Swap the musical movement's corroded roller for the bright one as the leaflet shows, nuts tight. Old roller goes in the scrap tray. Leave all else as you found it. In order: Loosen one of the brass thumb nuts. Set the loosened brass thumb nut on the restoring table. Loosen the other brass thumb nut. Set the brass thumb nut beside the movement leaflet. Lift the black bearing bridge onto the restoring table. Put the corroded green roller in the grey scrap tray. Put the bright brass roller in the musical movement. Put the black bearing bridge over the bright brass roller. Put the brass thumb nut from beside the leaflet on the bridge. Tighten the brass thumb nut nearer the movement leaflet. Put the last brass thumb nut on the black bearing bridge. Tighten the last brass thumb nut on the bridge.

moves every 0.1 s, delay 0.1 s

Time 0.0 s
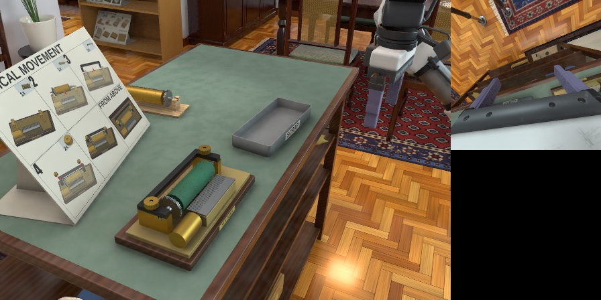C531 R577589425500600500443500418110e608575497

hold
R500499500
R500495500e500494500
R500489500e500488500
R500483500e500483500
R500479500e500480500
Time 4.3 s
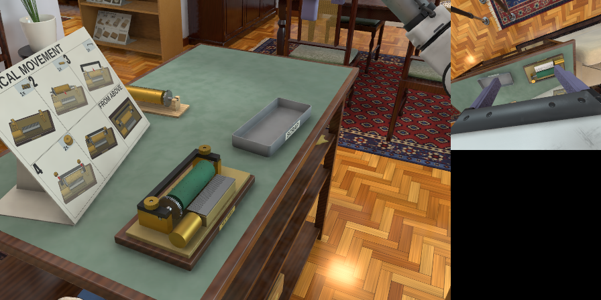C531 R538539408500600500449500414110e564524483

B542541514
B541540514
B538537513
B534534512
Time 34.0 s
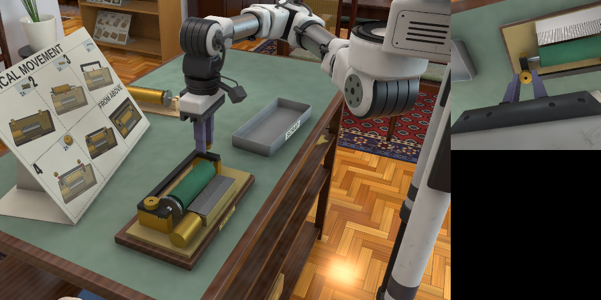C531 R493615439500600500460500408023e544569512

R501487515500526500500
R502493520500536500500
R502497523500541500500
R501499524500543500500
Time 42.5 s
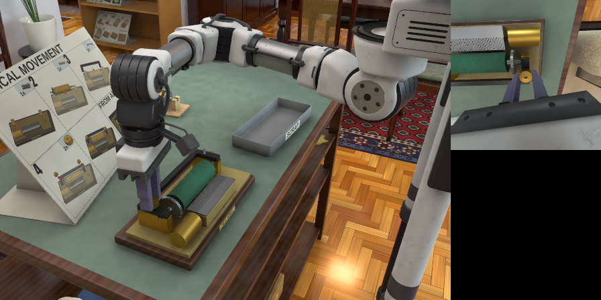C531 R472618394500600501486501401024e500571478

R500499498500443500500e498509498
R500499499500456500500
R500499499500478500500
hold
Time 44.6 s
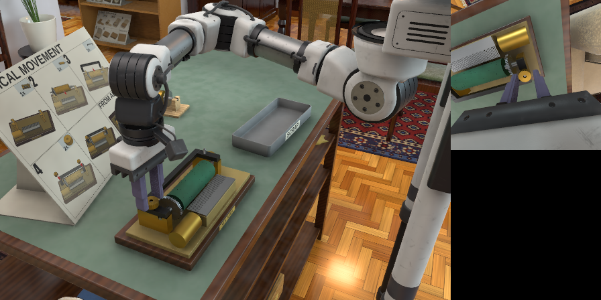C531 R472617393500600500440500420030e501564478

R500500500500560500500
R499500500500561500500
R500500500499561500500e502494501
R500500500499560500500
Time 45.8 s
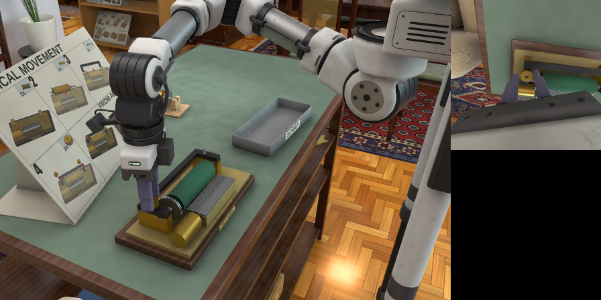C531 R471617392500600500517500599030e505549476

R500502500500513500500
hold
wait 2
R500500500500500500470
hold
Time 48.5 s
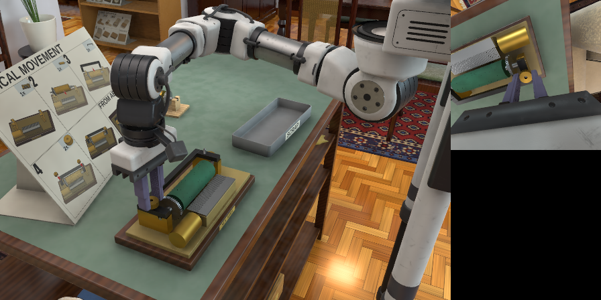C531 R472618393500600500456500410023e501566478

R499500499500443500500
R499500499500443500500
R499501499500443500500
R499501499500455500500
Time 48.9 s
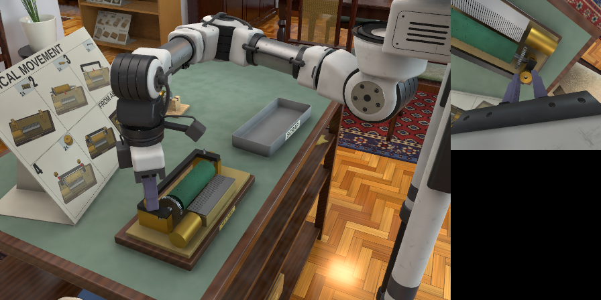C531 R472618394500600500538500407023e501570478

R499501498500478500500
R499501498500494500500
hold
hold
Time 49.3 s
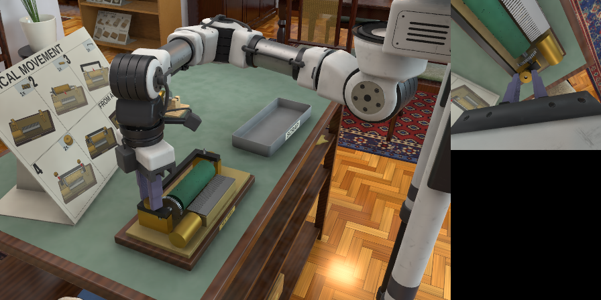C531 R471618394501600501563500423023e500571478

R499501499499500501514
R499501499499500501506
hold
hold
hold
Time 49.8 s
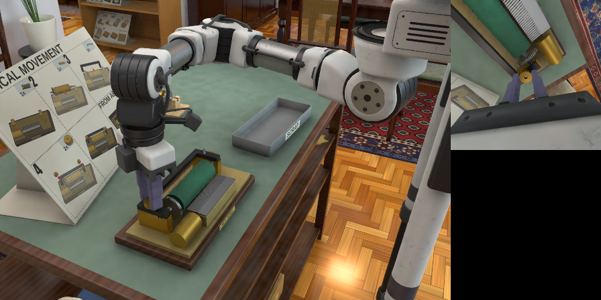C531 R471618393500600500563500423030e500572478

hold
hold
hold
R500499500500502500500
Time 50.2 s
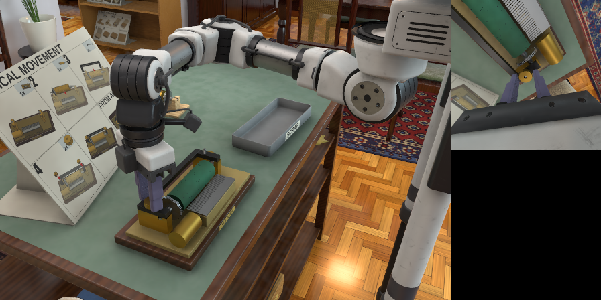C531 R471618393500600500563500423029e500572478

R501498499500505500500
R501497499500520500500
R501498500500541500500
R500500501500555500500
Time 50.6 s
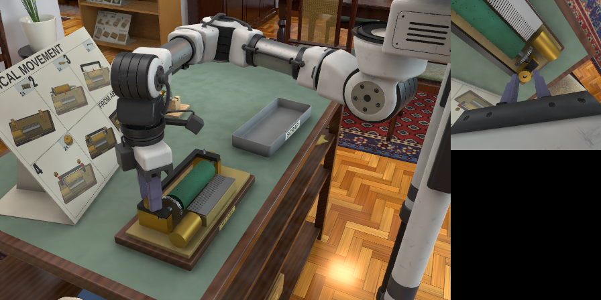C531 R472617393500600500545500411029e500571478

R499500500500560500500e501494501
R499500500500561500500
R500500500500561500500
R500500501500560500500
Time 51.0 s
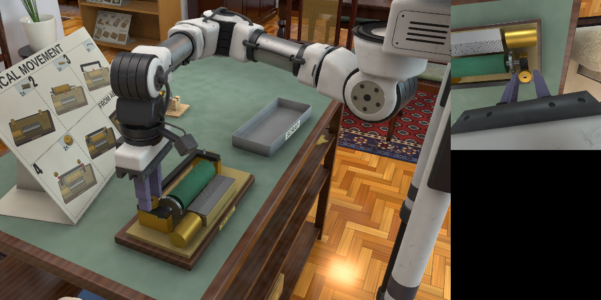C531 R472617393500600500460500408029e501567478

R500500500499560500500
R500500500499561500500
R500499500500561500500
R500499500500561500500
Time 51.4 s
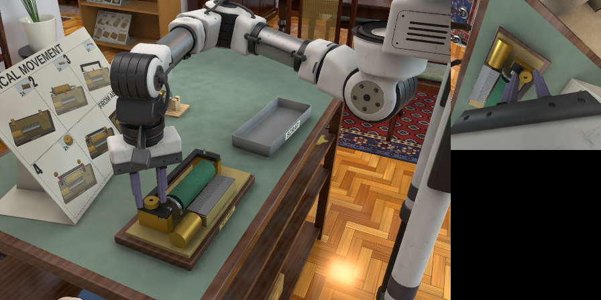C531 R472617393500600500403500474029e502563478

R500500500500560500500
R500500500500560500500
R500500500500561500500e503489500
R500500500500561500500
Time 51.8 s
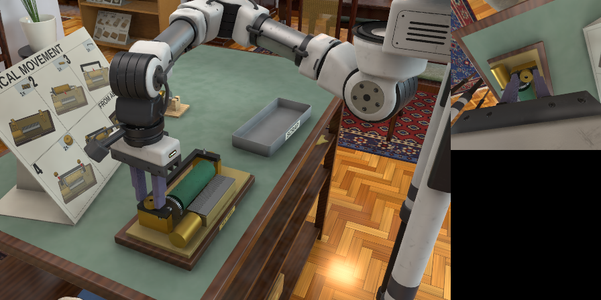C531 R472617392500600500420500560029e503556477

R500500500500560500500
R500499500500560500500
R500500500500561500500
R500501500500550500500e502493499
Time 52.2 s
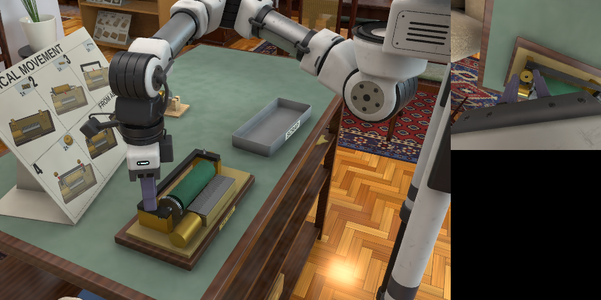C531 R472617392500600500485500599029e504550477

R500503500500529500500e498508502
R500503500500512500500e496515503
R499501500500504500500
R500500500
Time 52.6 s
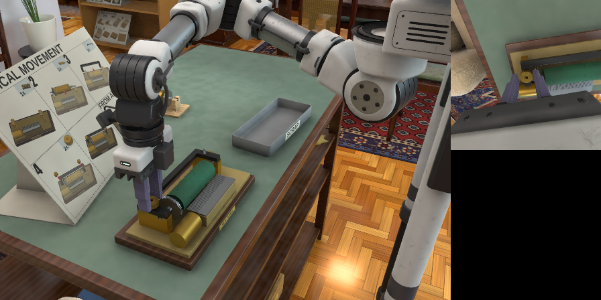C531 R471618392500600500535500594029e504551477

hold
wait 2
R500500500500500500470
hold
hold
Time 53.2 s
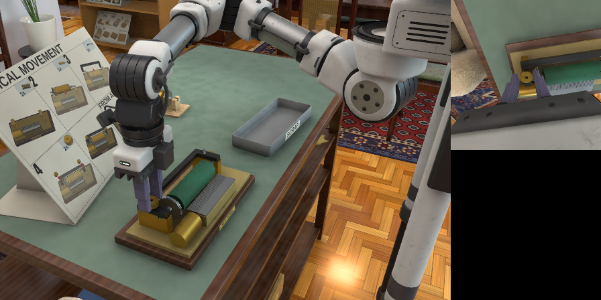C531 R471618392500600500535500594029e504552477

hold
R500500499500496501500
R499500499500476501500
R499500499500456500500
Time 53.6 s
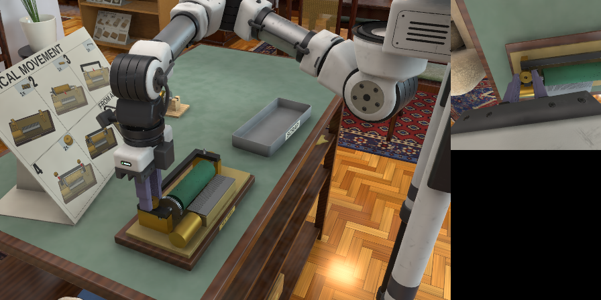C531 R471618393499600500529500596023e504552477

R499500499500446500500
R500500499500443500500
R500501499500443500500
R500501499500443500500
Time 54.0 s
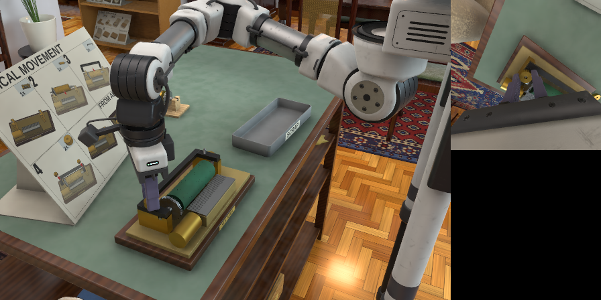C531 R472618393500600500453500588023e503557478

R500501499500443500500
R500500499500442500500
R499501499500442500500e497514500
R499501499500443500500
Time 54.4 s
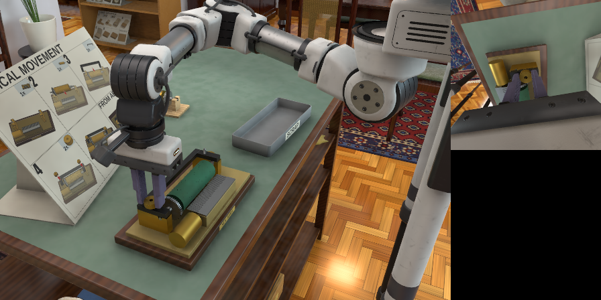C531 R472618393500600500403500524023e502561478

R499500499500443500500
R500500499500443500500
R499500499500443500500
R499501499500443500500
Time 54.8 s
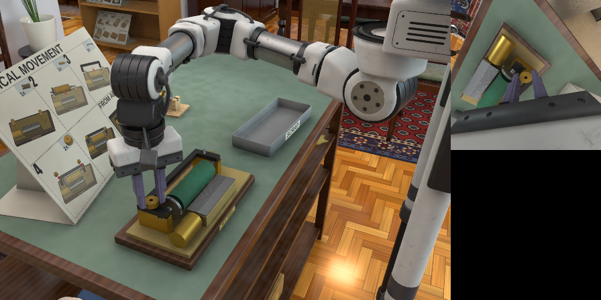C531 R472618393500600501412500453023e501566478

R499501499500443499500e498512500
R499501499500443499500
R499501499500443500500
R499501499500443500500
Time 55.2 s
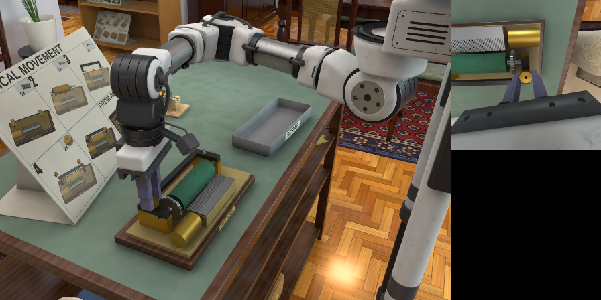C531 R472618394500600500486500401023e500570478

R499501499500443500500
R499501499500446500500
R499501499500466500500
R499501499500487500500
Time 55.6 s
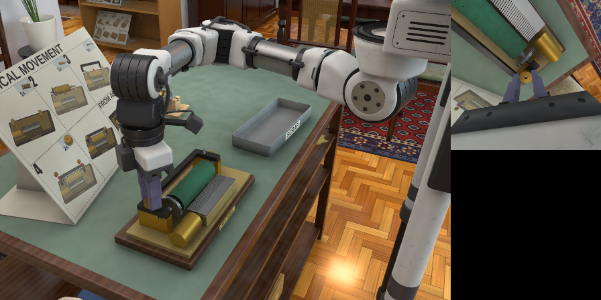C531 R471618394500600501560500420023e500572478

hold
hold
R500501499500500500514
R500501499500500500506
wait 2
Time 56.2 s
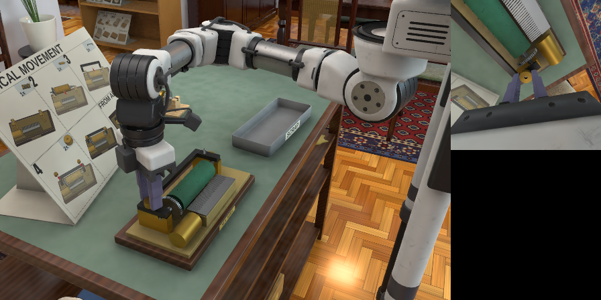C531 R471618394500600501563500423023e500573478

hold
R499499500499504500500
R499498500499511500500
R500498500500530500500e500499500
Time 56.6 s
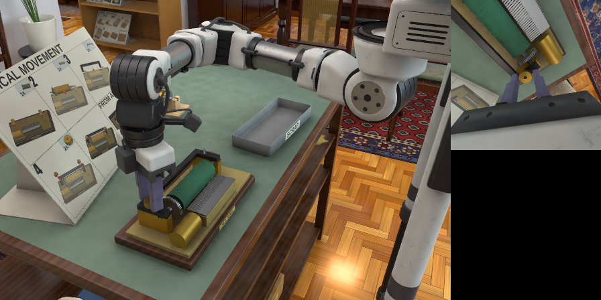C531 R471618393500600500562500421029e500573478

R501498500501550500500
R500500500500559500500
R500500500500560500500
R500500500500560500500
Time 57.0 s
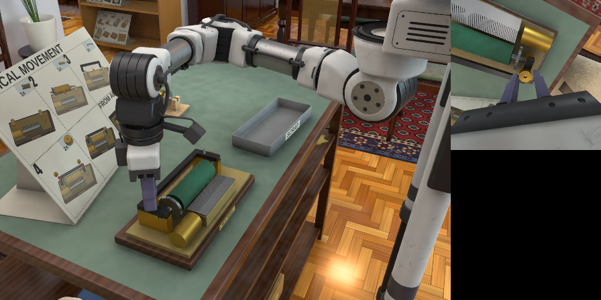C531 R472617393500600500504500400029e500571478

R500500500500561500500
R500500500500561500500e502493502
R500500500500561500500
R499500500500561500500
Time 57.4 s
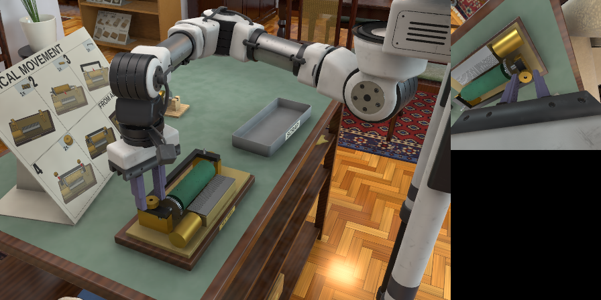C531 R472617393500600500424500435029e501567478

R499500500500561500500
R500500500500560500500
R500500500500560500500e502491500
R500500500500561501500
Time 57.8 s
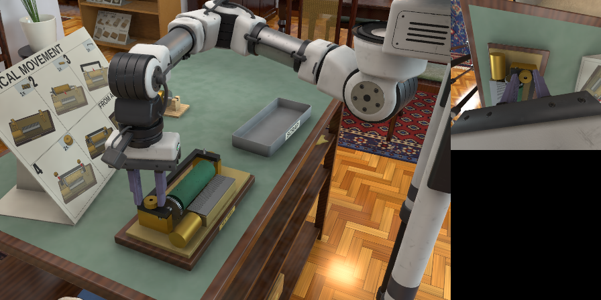C531 R472617393501600500402501519029e502562478

R500500500500561501500
R501500500500560500500
R500499500500560500500
R500500500500561500500
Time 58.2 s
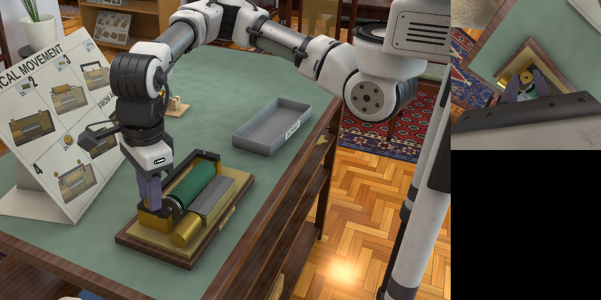C531 R472617392500600500454500589029e503557477

R500500500500557500500e503488499
R500501500500540500500
R500503500500520500500
R500502500500507500500
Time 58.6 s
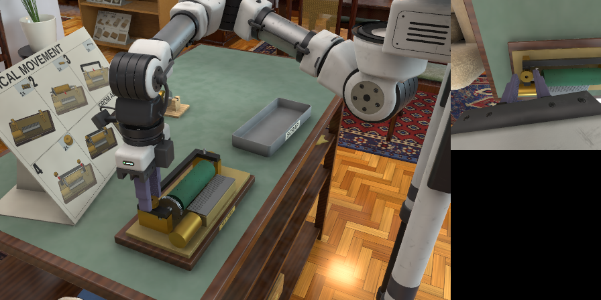C531 R471617392500600500529500596029e504552477

hold
hold
R500500500
R500500500500500500470
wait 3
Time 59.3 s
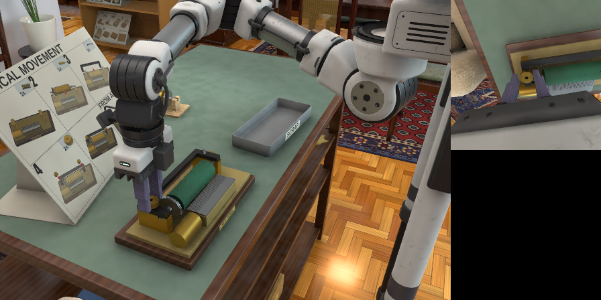C531 R471618392500600500535500594029e504551477

hold
hold
R500500499499496500500
R500500499499477500500
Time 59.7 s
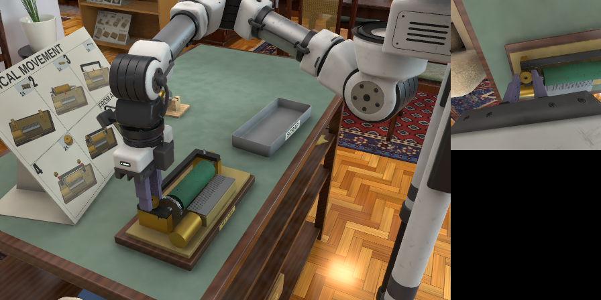C531 R471618393500600501535499594023e504551477

R500500499499456500500
R500500499499445500500
R500500499500443500500
R500500499500443500500
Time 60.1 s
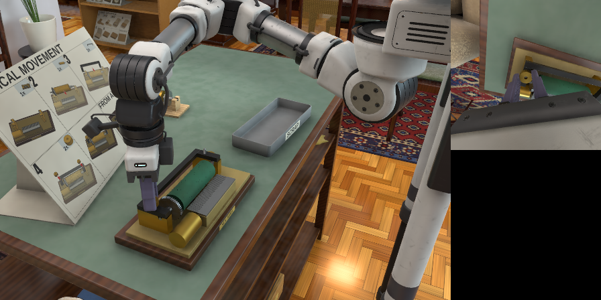C531 R472618393500600500493500600023e503555477

R500500499499443500500
R500500499499443500500
R500500499500443500500
R500500499500443500500
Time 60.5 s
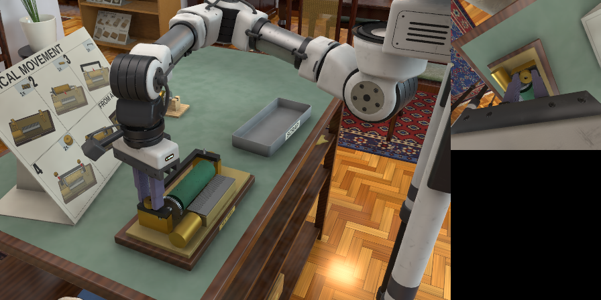C531 R472618393500600500415500552023e502560478

R500500499499443500500
R500500499499444500500e497515499
R499500499500444500500
R499500499500443500500
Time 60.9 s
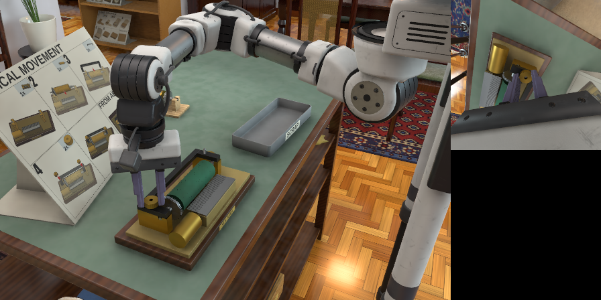C531 R472618393500600500402500482023e501565478

R499500499500443500500
R499500499500443500500
R499500499500444500500
R499500499500444500500
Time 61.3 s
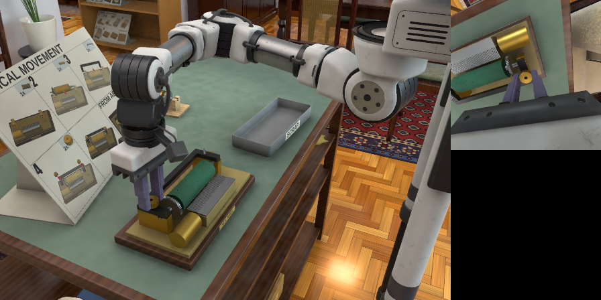C531 R472618393500600500457500410023e501569478

R499500499500443500500
R499500499500443500500
R499500498500447500500e498509498
R499500498500467500500
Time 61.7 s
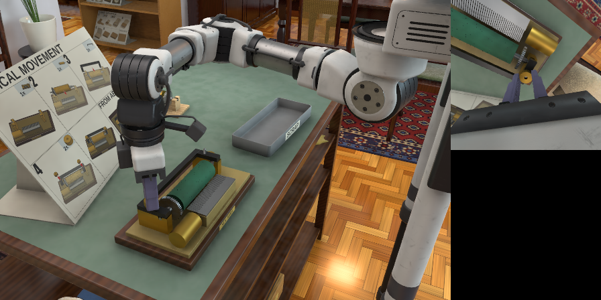C531 R472618394500600500538500408023e500572478

R499500498500488500500
hold
hold
R499500498500500500514
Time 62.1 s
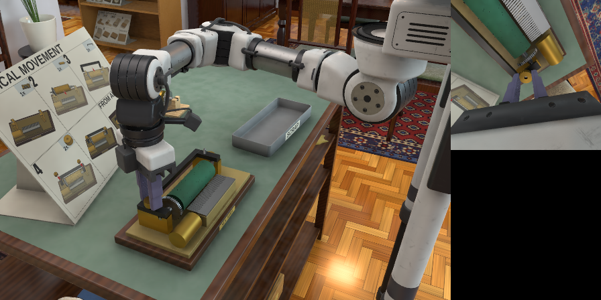C531 R471618394500600501563500423023e500573478

R499500498500500500506
hold
hold
hold
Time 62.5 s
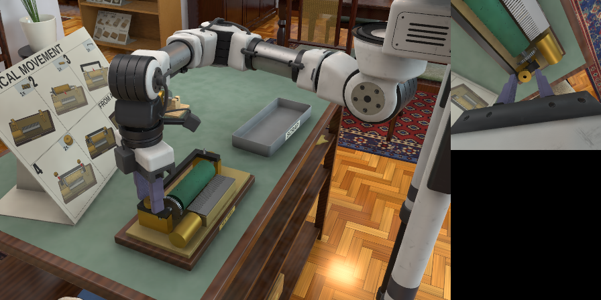C531 R471618393500600501564500423033e500573477

hold
hold
R500499500500504500500
R500498500500511500500
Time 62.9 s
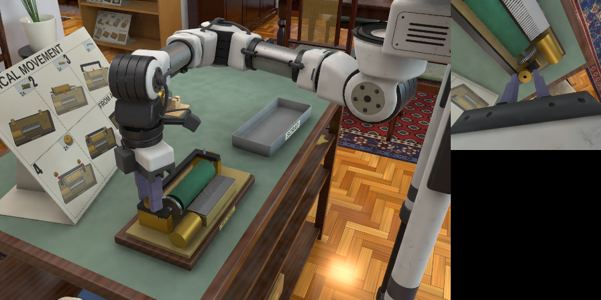C531 R471618393500600501563500422029e500573477

R500498500500531501500
R500499501500550500500
R501500501499559500500
R500500500499560500500e502495503
